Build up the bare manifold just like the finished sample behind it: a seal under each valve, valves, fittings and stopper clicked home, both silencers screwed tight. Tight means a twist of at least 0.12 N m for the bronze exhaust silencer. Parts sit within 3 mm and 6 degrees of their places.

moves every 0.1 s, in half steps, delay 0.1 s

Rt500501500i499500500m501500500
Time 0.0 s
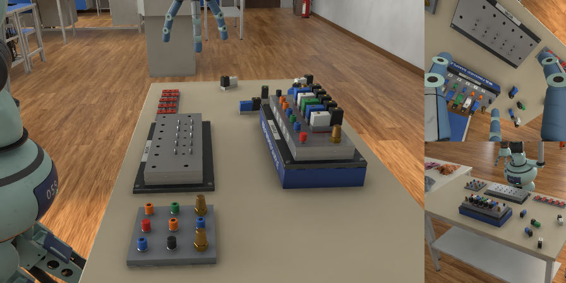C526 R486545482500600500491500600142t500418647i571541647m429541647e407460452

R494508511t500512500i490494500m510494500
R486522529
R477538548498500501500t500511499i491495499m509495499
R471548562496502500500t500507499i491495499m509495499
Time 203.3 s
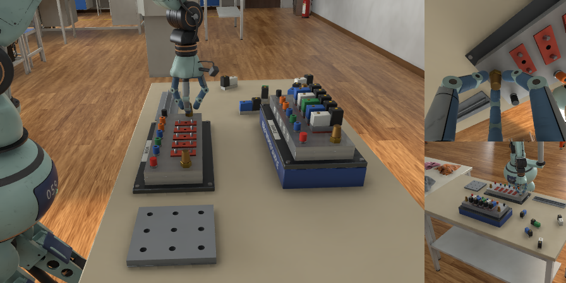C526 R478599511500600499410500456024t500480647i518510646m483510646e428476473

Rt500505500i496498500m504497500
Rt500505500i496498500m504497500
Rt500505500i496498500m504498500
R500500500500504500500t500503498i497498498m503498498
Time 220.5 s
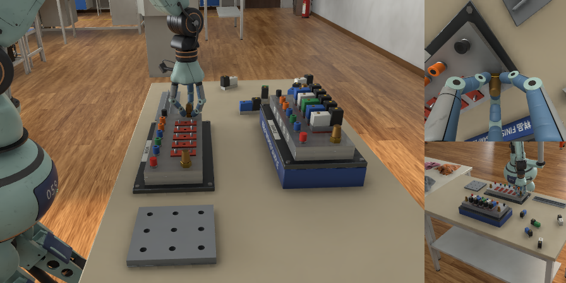C526 R478602511500600500594500534016t500484646i513508646m486508646e430478474

R499498503499602498500
R499498503500602500500
R501498502502602499500
R501498502501602497500
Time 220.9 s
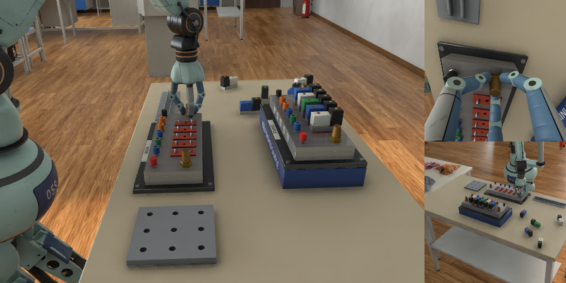C526 R477602511500600499591500458016t500484646i513509646m486508646e430478474

R501498502499600498500
R501498502500602500500
R501498502500602500500
R501498502500604500500
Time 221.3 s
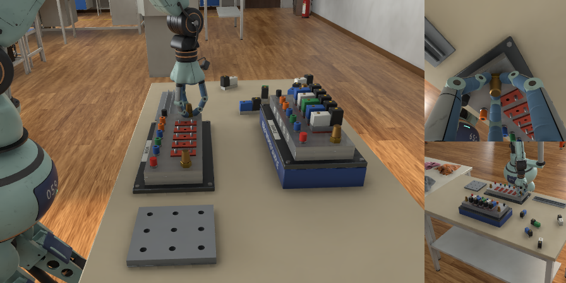C526 R478602511500600500536500407016t500484646i513509646m486509646e430478474

R501498502499602498500
R500498500499596498500
R500498500500558500500
R501498502500520500500
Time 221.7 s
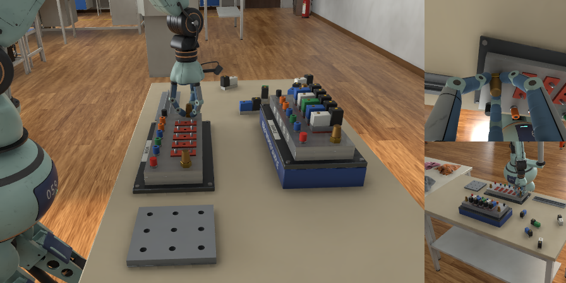C526 R477603511500600500466500406016t500484646i514508646m487509646e430478474

Ri480491489m517487489
hold
R500498500500498500500t500510495i485494492m512490492
R500496500500494500500t500503499i495498498m504496498
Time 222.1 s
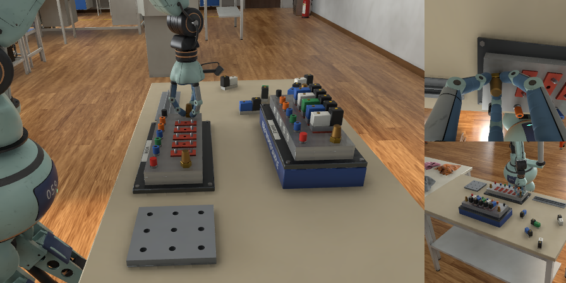C526 R477603511500600500462499407016t500485646i515508646m488510646e430478474

R500496500500484500500t500499500i501500500m499501500
R500496500500454500500t500497500i503501500m497502500
R500498500500422500500t500495500i504502500m496503500
R500500500500402500500t500492500i506503500m493503500
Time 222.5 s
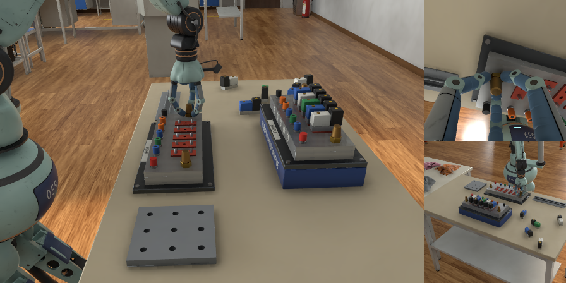C526 R477602511500600499487499401022t500482646i517510647m485511646e430478474

R500500500501396502500t500494500i505503500m493502500
R500500500501392502500i503502500m496500500
R502500499500392500500
R500500500500392500500
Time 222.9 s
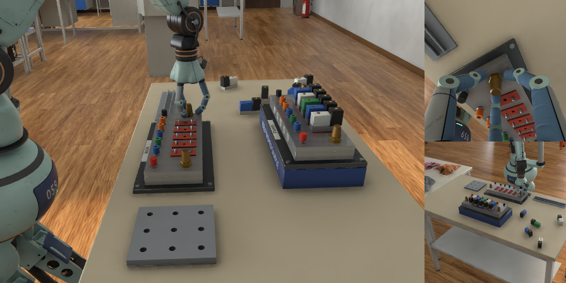C526 R478602511500600500562500421034t500475646i522512647m479513646e430478474

R500500500501392502500
R500502500501394502500
R500502500500390500500
R500500500500390500500
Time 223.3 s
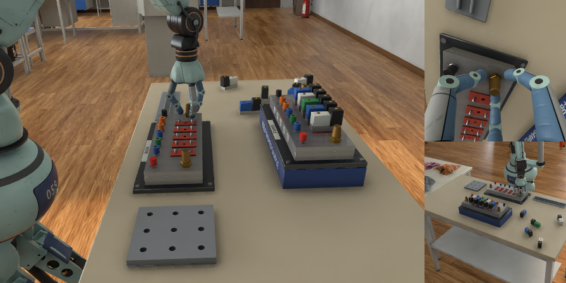C526 R478602511500600500600500492034t500475646i522513647m479513646e430478474

R500500500500392500500
R500500500500394500500
R500500500500390500500
R500500500501390502500
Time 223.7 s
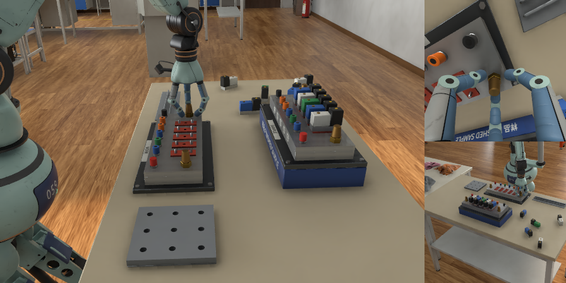C526 R478602512501600500573500568034t500475646i522513647m479513646e430478474

R500500500501400502500
R500500500500438500500
hold
R500500500500496500500
